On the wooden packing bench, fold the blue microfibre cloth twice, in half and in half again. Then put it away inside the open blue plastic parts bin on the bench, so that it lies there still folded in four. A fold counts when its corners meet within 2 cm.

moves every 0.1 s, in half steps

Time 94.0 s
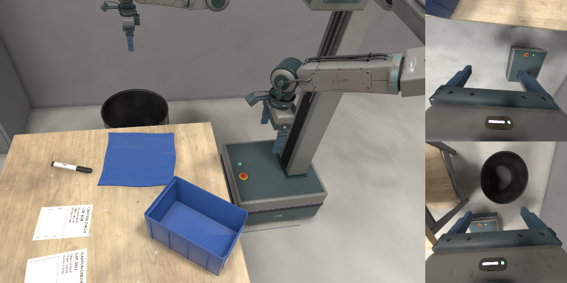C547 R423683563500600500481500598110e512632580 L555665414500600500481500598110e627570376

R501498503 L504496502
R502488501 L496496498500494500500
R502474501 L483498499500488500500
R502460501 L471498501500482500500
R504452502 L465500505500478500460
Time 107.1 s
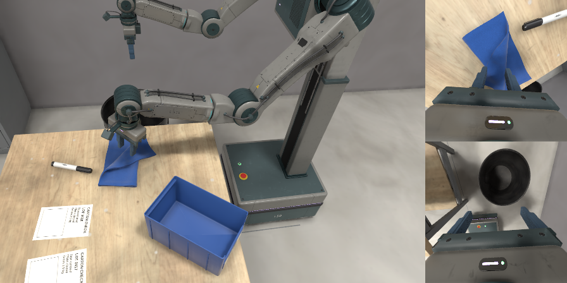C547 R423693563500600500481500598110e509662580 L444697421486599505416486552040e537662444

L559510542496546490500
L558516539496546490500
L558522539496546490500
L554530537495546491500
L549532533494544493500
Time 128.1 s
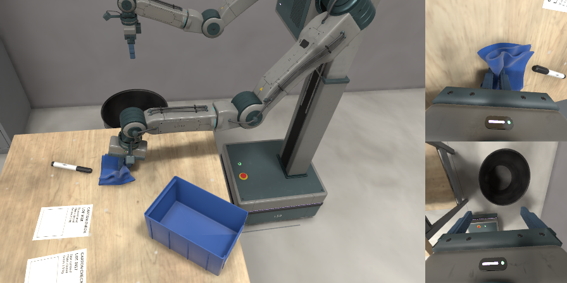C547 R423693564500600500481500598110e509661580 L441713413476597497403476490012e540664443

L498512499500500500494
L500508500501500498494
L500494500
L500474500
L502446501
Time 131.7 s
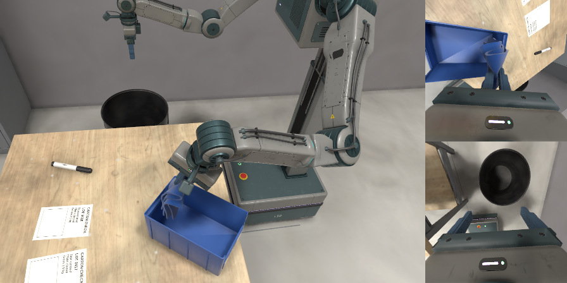C547 R423693563500600500481500598110e509662580 L494664365467593517417463541011e592642387

hold
hold
hold
hold
hold
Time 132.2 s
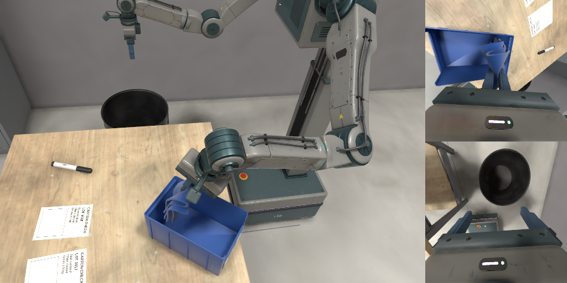C547 R423693563500600500481500598110e509661580 L497665363467593517418463543011e596640385

hold
L505498504
hold
hold
hold
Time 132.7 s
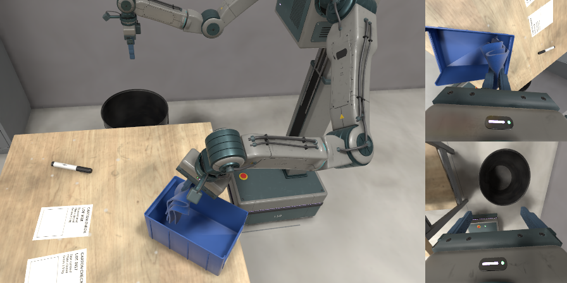C547 R423693563500600500481500598110e509662580 L497666363467593517418463543011e596640385

hold
hold
L501500503
L492528503499504502500
L485560505
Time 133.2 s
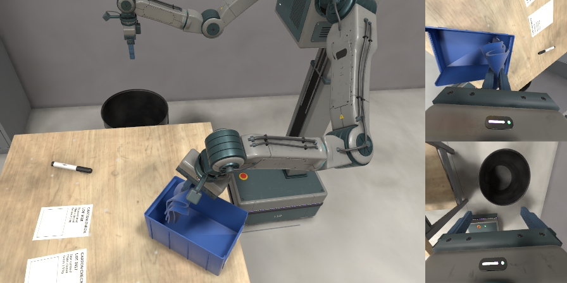C547 R423693563500600500481500598110e509662580 L497667363467593517418463543011e596640386

L482590506
L487602505
L499606502
L512604496
L537596485
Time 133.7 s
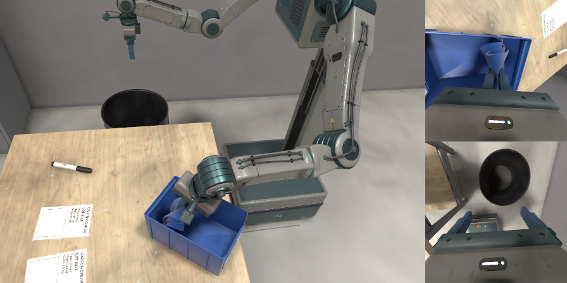C547 R423693563500600500481500598110e509662580 L495688363467593518418463544011e594650392

L555586473498500499500
L566574467497500497500
L566564467
L556550474497502497500
L548538479497502497500
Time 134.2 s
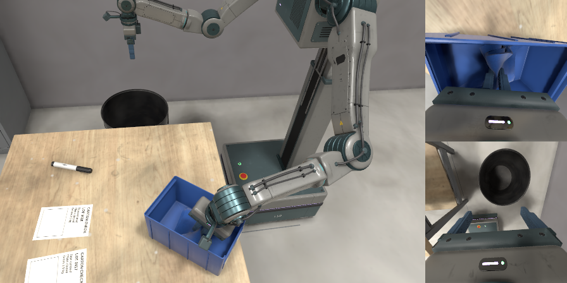C547 R423693563500600500481500598110e509662580 L507705356469593517418464544011e603651391

L531520487
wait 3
L501496503
hold
hold
L501496503
hold
hold
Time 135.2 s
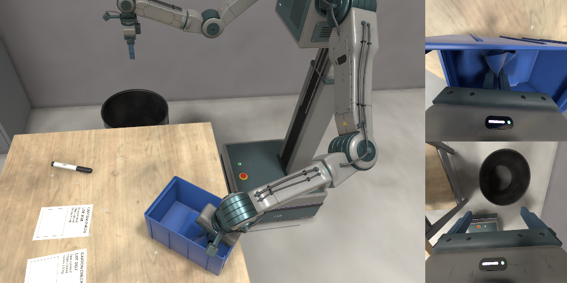C547 R423693563500600500481500598110e509661580 L510708354470594517417465544011e605650391

L501496503
L501496503498500499515
L504494500498500499506
L509492499498500499518
L512492496499500497500
L512490496497500497527
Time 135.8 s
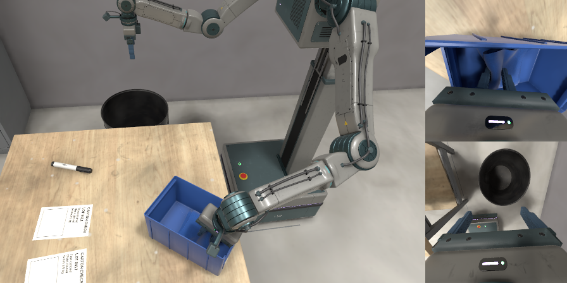C547 R423693563500600500481500598110e509661580 L511708354471594516417467544022e606650391

L516490493498500495500
L518476492498502495500
L521452491500502496500
L526426489502502494500
L532406485504502495500
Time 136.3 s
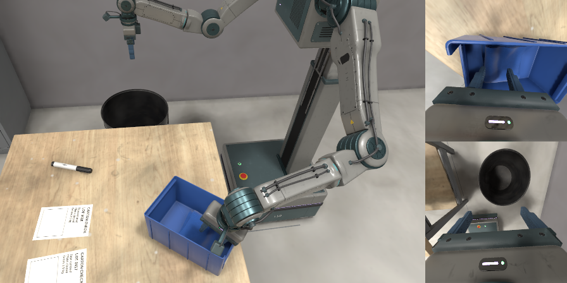C547 R423693563500600500481500598110e509661580 L514701352474595515416470545048e608645388

L543396479506504496500
L554392475506504496500
L567398469506504496500
L578408463507504494500
L578426463507504494500
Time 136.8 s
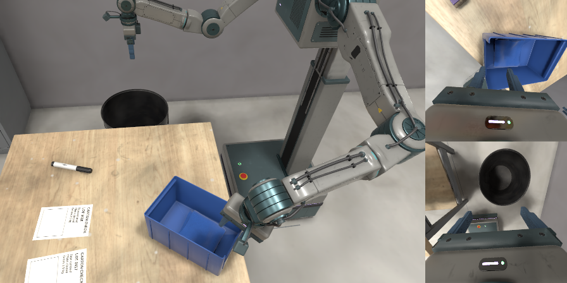C547 R423693563500600500481500598110e509661580 L528679345478595520416471546048e618622378

L566448467506502496500
L554468475506502496500
L549478477
L540484482503502497500e489388489
L528486490e483410493
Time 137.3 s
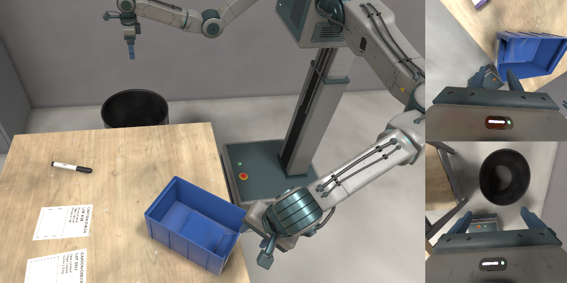C547 R423693563500600500481500598110e509661580 L538674338481595524416472546048e621598374

hold
hold
hold
hold
hold
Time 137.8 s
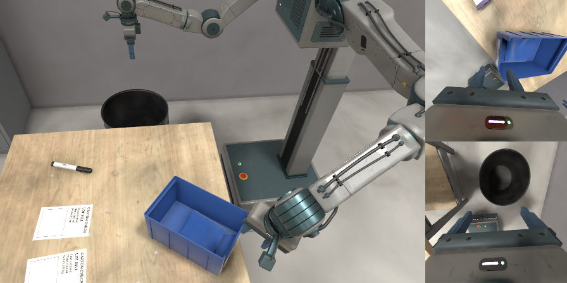C547 R423693563500600500481500598110e509661580 L538673338481595524416471546048e620593374

hold
hold
hold
hold
hold
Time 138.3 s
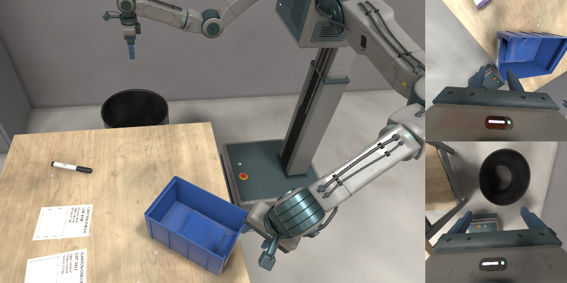C547 R423693563500600500481500598110e509661580 L538673338481595524416472547048e620593374

hold
hold
hold
hold
hold
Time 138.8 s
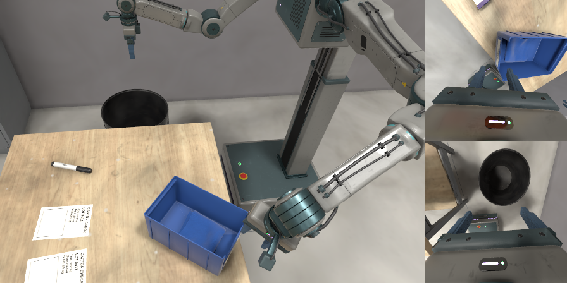C547 R423693563500600500481500598110e509661580 L538673338481595524416472547048e620593374

done
